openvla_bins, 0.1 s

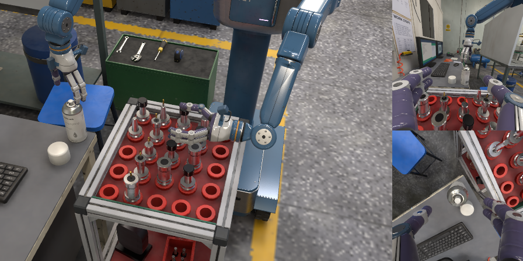R -391 -125 1274, -7 71 70, 74 50 -44, 97, tips 0 -57 145, 12 56 147, -12 57 147. L -46 -31 1154, -97 -20 11, 22 -68 70, 96, tips 0 57 146, 12 -56 147, -12 -56 147. Camera 1038, 6 -71 -70

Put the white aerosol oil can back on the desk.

128 127 127 128 128 128 202 128 128 128 128 128 128 128 128 128 128 128 128 128 128 128 196 128 128 128 128 128 128 128 128 128
